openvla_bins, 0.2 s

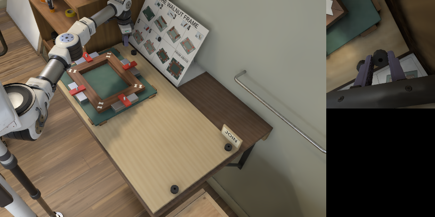R -193 -342 1497, -4 62 79, -33 -75 57, 28. Base. Camera 1028, 5 -62 -78

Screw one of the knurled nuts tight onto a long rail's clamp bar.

128 126 125 128 128 128 44 128 128 128
